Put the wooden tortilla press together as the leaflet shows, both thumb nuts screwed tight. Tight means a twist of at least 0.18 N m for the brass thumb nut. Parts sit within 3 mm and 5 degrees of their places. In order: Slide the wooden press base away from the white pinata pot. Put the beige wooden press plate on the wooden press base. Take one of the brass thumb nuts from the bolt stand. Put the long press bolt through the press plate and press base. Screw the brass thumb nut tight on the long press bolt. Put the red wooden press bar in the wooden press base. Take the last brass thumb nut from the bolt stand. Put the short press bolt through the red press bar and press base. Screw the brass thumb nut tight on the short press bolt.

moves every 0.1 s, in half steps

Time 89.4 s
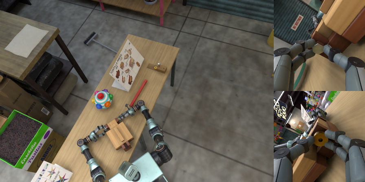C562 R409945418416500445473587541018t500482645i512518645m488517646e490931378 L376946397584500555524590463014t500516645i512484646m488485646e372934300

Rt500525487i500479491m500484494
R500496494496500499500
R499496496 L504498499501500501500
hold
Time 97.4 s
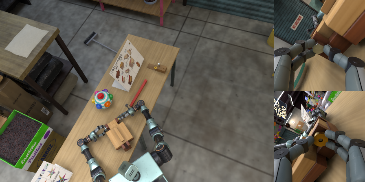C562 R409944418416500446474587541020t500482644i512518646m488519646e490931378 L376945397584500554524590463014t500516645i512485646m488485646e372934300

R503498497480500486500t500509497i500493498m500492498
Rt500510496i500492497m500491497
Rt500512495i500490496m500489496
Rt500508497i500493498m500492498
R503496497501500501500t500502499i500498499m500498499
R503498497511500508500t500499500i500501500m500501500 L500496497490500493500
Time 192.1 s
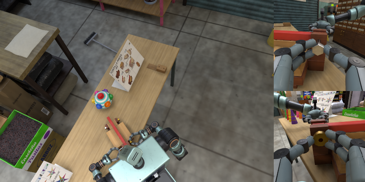C562 R439934362414506450450501587019t500482644i512519646m488518645e532900332 L411933344582498558558501418014t500515644i512486646m488484646e408901253

hold
L503498500
L509496503
R500500497 L514496508503500503500
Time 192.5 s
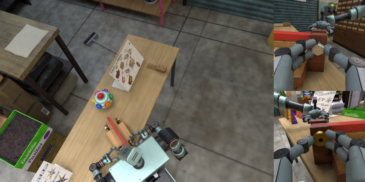C562 R439934362414506450450501587019t500482644i512519646m488518645e532900332 L412933344582498558558500418014t500515644i512486646m488484646e409901254

L516496507513500510500
L511498505520500514500
L509498503506500503500
L507498504486500489500
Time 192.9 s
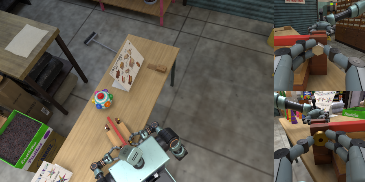C562 R439934362414506450450501587019t500482644i512519646m488518645e532900332 L414933346582498558557510419014t500515644i512486646m488484646e411901255

L509498503483500489500
L507498501
L504498501
hold
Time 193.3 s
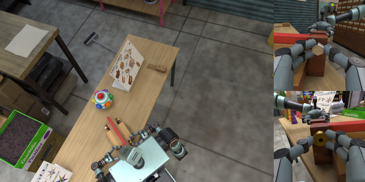C562 R439934362414506450450501587019t500482644i512519646m488518645e532900332 L415933347582499558558501418014t500515644i512486646m488484646e412901255

hold
hold
R499496499513500510500
R497496497521500515500 L503500500
R499498496507500504500 L504500501
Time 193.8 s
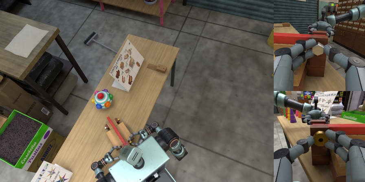C562 R438934362413505450450491586019t500482644i512519646m488518645e531900332 L416933347582499558558501418014t500515644i512486646m488484646e412901255

R500500494483500486500 L504498501
R499500496470500479500 L506498500
R497498497471500483500 L506498500
R497498497494500497500 L504498501
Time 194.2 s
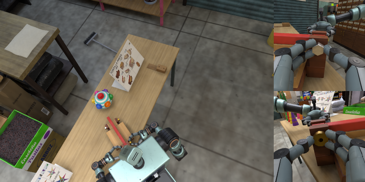C562 R438934361414506450450510586019t500482644i512519646m488518645e531900331 L416933347582499558558501418014t500515644i512486646m488484646e413901256

R499498496517500511500
R499498496530500518500 L503498500
R499498496529500519500 L504498501
R499498499507500504500
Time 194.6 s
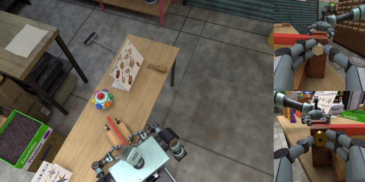C562 R437934361413505450450491586019t500483644i512519646m488517645e530900331 L417933348582499558558501418014t500515644i512486646m488484646e413901256

R499498499484500490500t500523488i500478491m500485495
R499498499484500490500 L503498500
R500500497493500496500
hold
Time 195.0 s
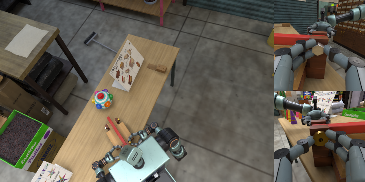C562 R437934361414505450450500587018t500483644i512519646m488517646e530900331 L417933348582499558558501418014t500515644i512486646m488484646e413902256

R500498497
L503498500506500503500
R500498497497500497500 L503500500531500519500
R500498497494498497500 L503500500559502540500
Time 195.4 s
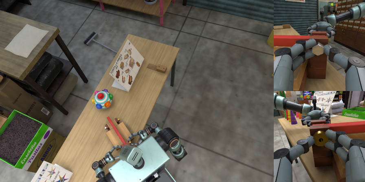C562 R437934361413506450450501587018t500483644i512519646m488517646e531900331 L417933348582498558558505418014t500515644i512486646m488484646e413902256

R500498497493498496500 L503500500571502550500
R499498499493500496500 L501500501576502551500
R500498497494500494500 L501500501576500551500
R500498497496500496500 L503500500574500553500
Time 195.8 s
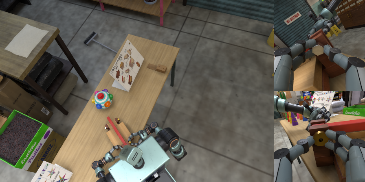C562 R437934361414506450450507586018t500483644i512519646m488517646e530900331 L417933348583498556542568440014t500515644i512486646m488484645e412902258

R500498497494500497500 L503500500576500554500
R499498496493500496500 L501500501576500554500
R497498497493500496500 L501500501574500553500
R499496499493500496500 L501498501576500554500
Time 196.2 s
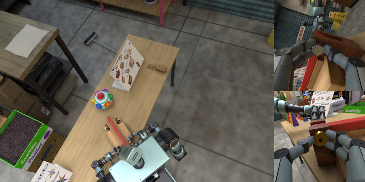C562 R437934361414506450450511586018t500483644i512520646m488517646e530900331 L417934348583499555509599487014t500515644i512486646m488484645e412902258

R500496497493500496500 L501498501576500554500
L501498501573500551500
R500498497497500497500 L501498501547500532500
hold
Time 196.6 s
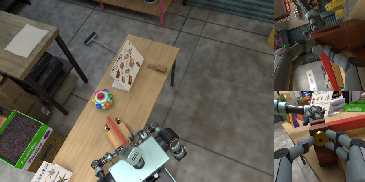C562 R437934361414507449451515586018t500483644i512520646m488518646e530900331 L417934348583501555479593531014t500515644i512486646m488484645e412902258

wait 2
Rt500512495i500488496m500492497
Rt500499500i500499500m500499500
Rt500499500i500501500m500501500 L501500499
Rt500498500i500503500m500503500
Rt500498500m500503500
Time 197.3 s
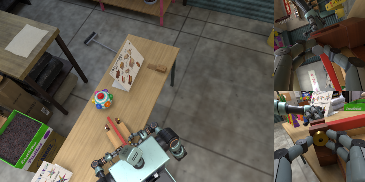C562 R437934361414507449451516586023t500481644i512522646m488520646e530900331 L417934348583500555477591534014t500516644i512486646m488484645e412902258

hold
hold
hold
R503498500499496504500 L499498499
R503498503493492510500 L497498497
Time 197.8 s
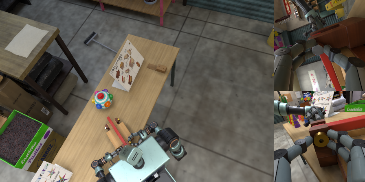C562 R437933361415504448449516585027t500479644i512523646m488522646e530900331 L417934348583500555477591534014t500516644i512486646m488484645e412902258

R503500503516490524500 L497498497479500488500
R503500500557494544500 L500498497440500461500
R501500499587498560500 L499498496414500442500
R501500499596500562500 L500498494406498436500
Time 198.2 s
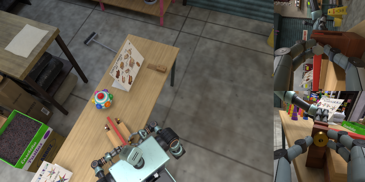C562 R438934362416500445447473580027t500479644i512523646m488522646e528901334 L416934348583501555500600499014t500516645i512486646m488484645e411902258

R500500500597500564500 L500498497406500436500
R501500499596500562500 L499498496407500438500
R499500499599500565500 L500498497406500436500
R499500499599500565500 L500498497404500435500
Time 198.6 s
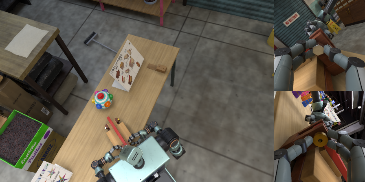C562 R437934362416500445481406528027t500479644i512523646m488522646e528901334 L417933348584500555544559433014t500516645i512486646m488484645e412902258

R499500501600498566500t500497501i500496500m500496500 L500498497403500434500
R499498501600500566500 L500496497401500435500
R499498501570500546500i500496500 L500496497430500454500
R500500497497500497500t500502500i500499500m500499500 L500498497503500503500
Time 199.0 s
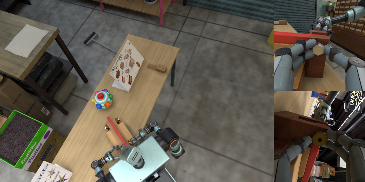C562 R437934362417500445517405474026t500476645i512520646m488519646e527901335 L416933348583500555555497417014t500516645i512486646m488484645e412902257

R501500496431500453500t500514496i500491497m500492497 L500500497570500546500
R503498494403500436500t500523491i500484494m500484494 L500502497597500564500
R503498497400500434500t500523490i500482493m500481493 L499502499599500565500
R503498497400500434500t500519492i500485495m500484494 L499500499597500566500
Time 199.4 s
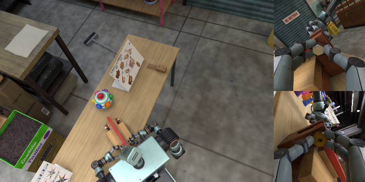C562 R437934362417500445474412539018t500482644i512517645m488517646e527901335 L417934348584500555540569440014t500516645i512486646m488484645e412902258

R503498497400500434500t500512496i500491497m500489497 L497500500597500566500
R503496497401500435500t500513495 L497500500597500566500
R501496499404500435500t500509497i500494498m500493498 L497498500594500564500
R501496499404500435500t500502499i500498499m500498499 L497498500594500564500
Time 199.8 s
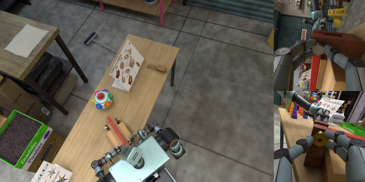C562 R438934362416501445446478581019t500481644i512517646m488518646e528901334 L417934348583501555498600502014t500516645i512486646m488484645e412902258

R501496499421500449500t500499500i500501500m500501500 L499498499577500553500
R501498499489500495500t500498500i500502500m500502500 L499498499511500508500
R501500499556500537500t500498500i500503500m500502500 L499498496446500464500
R500500497590500559500 L499498496413498440500
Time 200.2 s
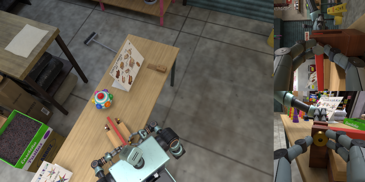C562 R438934362416500445447472580025t500478645i512520646m488521646e528901334 L417934348584501555500600499014t500516645i512486646m488484645e411902258

R500500497597500564500m500500499 L499498496406498436500
R499500499596500562500m500500499 L499498496406500436500
R499500499594500564500 L499498496406500436500
R499500501597500564500 L499496496403500434500
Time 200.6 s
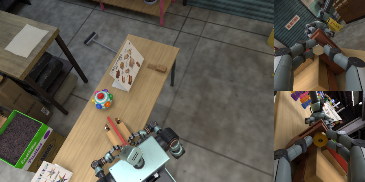C562 R437934362416500445476411537026t500478644i512521646m488521646e527901334 L417933348584500555540568439014t500516645i512486646m488484645e412902258

R499500501597500564500t500500501i500499501m500500501 L499496496403500434500
R500498500601500568500t500503501i500497501m500502501 L500496497400500434500
R499498499596500565500 L500496497406500436500
R499498499536500524500t500504499i500497499m500496499 L499498496464500476500
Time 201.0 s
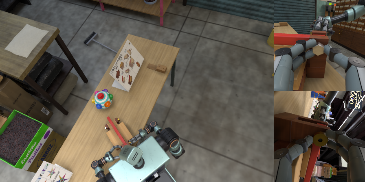C562 R437934362416499445519406472025t500479646i512520647m488523646e527901335 L417933348583500555555495417014t500516645i512486646m488484645e412902257

R500498497459500471500t500511496i500491497m500490498 L499500496540500528500
R503498497413500440500t500514494i500488495m500487496 L499500496586500558500
R501498496401500435500t500512495i500489496m500491497 L499500496599500565500
R503498497403500436500t500510496i500491497m500494498 L497500497599500565500
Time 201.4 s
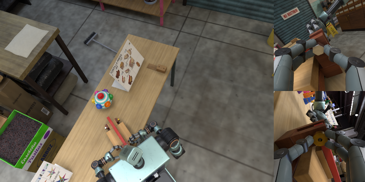C562 R437934362416500445485404523020t500481645i512518646m488518645e527901335 L417933348583500555547552429014t500516645i512486646m488484645e412902257

R503496497403500436500t500509497i500492498m500496499 L496500499596500565500
R503496497404500435500t500510497 L496500499597500566500
R503496497404500435500m500495499 L496498499597500566500
R503496497403500436500t500505499i500496499m500497500 L496498499597500566500
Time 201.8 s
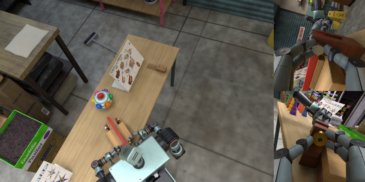C562 R437934362416500445449465578021t500480645i512519646m488518646e528901334 L417934348583501555505600492014t500516645i512486646m488484645e412902258

R501496499403500436500t500500499i500500499m500500499 L496498499596500565500
R501496499446500464500t500498500i500501500m500501500 L496498499554500536500
R500498497520500514500t500497500i500503500m500502500 L497498497483500486500
R500500497573500548500t500497500i500504500m500501499 L499498496430500452500
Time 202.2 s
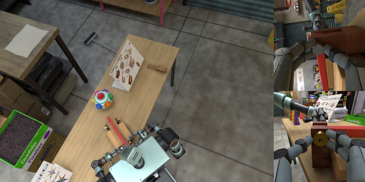C562 R438933362416500445445493583025t500478645i512520646m488521646e528901334 L417934348583501555489598515014t500516645i512486646m488484645e412902258

R500500497593500562500 L499498496410500441500
R500500500596500562500 L499498496407500438500
R500500500599500565500 L499498496404500435500i500517493
R500500500600500566500 L499498496403500434500
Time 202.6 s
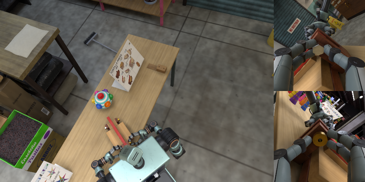C562 R438934362416500445471416545029t500476645i512523646m488521645e528901335 L417934348584500555536575445014t500516645i512486646m488484645e412902258

R499500499601500568500i500501500m500501501 L499496496400500434500
R497500500600500566500t500504500i500496500m500498501 L499496496401500435500
R497498500601500565500 L499496496400500434500
R499498499571500547500t500504500m500496500 L499496496430500452500
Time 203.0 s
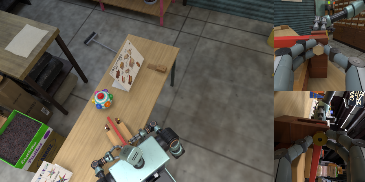C562 R437934362417500445515404477024t500479645i512520646m488520646e527901335 L417933348584500555555501416014t500516645i512486646m488484645e412902257

R501498496496500496500i500499500m500499500 L499498496506500503500
R501498496433500454500t500510496i500493498m500493498 L499500496567500546500
R501498496406500436500t500517493i500488496m500488496 L499500496594500564500
R501498496401500435500 L497500497599500565500
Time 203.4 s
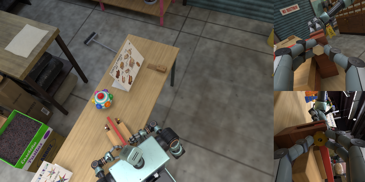C562 R437934362417500445485404523020t500481645i512519646m488518646e527901335 L417933348584500555547552428014t500516645i512486646m488484645e412902257

R503498497401500435500t500512496i500491497m500493498 L497500497600500566500
R503496497403500436500t500510496m500494498 L496500499597500566500
R503496497406500436500 L496500499596500565500
R503496497406500436500t500512496m500492498 L496500499596500565500
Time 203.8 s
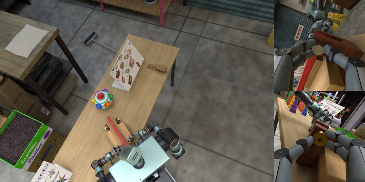C562 R437934362417500445453447571020t500481645i512519646m488518646e528901334 L417934348583501555516596475014t500516645i512486646m488484645e412902258

R503496497406500436500t500513495i500490496 L496498499597500564500
R503496497410500441500m500491497 L497498500591500561500
R501496499440500461500i500489497 L497498500559500540500
Ri500490497 L497498497523500517500
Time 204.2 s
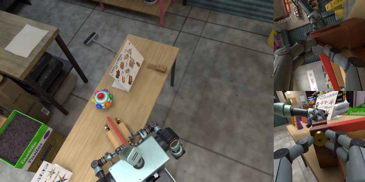C562 R437933361416500445446516582020t500481645i512519646m488518646e528901334 L416934348583501555478592532014t500516645i512486646m488484645e412902258

Rm500492497
hold
Rt500509497i500492498m500494498
Rt500503499i500497499m500498499
R501498499507500504500t500499500i500501500m500501500 L497498497494498494500
R501500499541500526500t500498500i500502500m500502500 L499498496461498474500
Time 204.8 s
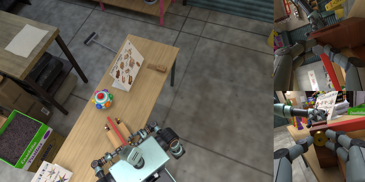C562 R437933362416500445446514583022t500480645i512520646m488519646e528901334 L416934348583501555478592531014t500516645i512486646m488484645e412902258

R501500499577500550500t500497500i500503500m500503500 L499500496427500452500
R501500499593500562500 L499498496410500441500
R501500499596500565500 L500498494406500436500
R499500499599500565500 L500498494404500435500
